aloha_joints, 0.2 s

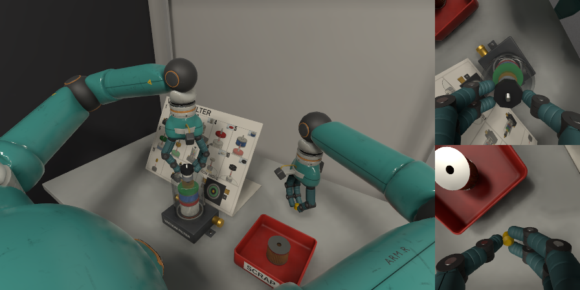R joints 103 65 -72 93 96 -91 6, 542 -212 93, 1 0 -100, 70 71 1, 5, tips 0 -14 145, 12 9 146, -12 8 147. L joints 116 52 -61 108 -72 102 -141, 414 64 203, -1 0 -100, -69 73 0, 33, tips 0 27 145, 12 -24 147, -12 -23 147. Torso joints 427. Base. Camera 0 -261 563, 76 43 -50, 49 -87 0
[2.018, 0.907, -1.073, 1.889, -1.258, 1.784, -2.469, 0.26, 0.000, 0.027, 0.145, 0.012, -0.024, 0.147, -0.012, -0.023, 0.147, 1.802, 1.129, -1.256, 1.615, 1.677, -1.580, 0.097, 0.04, 0.000, -0.014, 0.145, 0.012, 0.009, 0.146, -0.012, 0.008, 0.147, 0.427, 0.000, 0.000, 0.000]

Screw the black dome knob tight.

[2.061, 0.926, -1.133, 1.893, -1.232, 1.738, -2.061, 0.33, 0.000, 0.032, 0.145, 0.012, -0.030, 0.147, -0.012, -0.030, 0.147, 1.893, 1.136, -1.222, 1.694, 1.753, -1.661, 0.027, 0.00, 0.000, -0.010, 0.144, 0.012, 0.006, 0.145, -0.012, 0.005, 0.146, 0.427, 0.000, 0.000, 0.000]
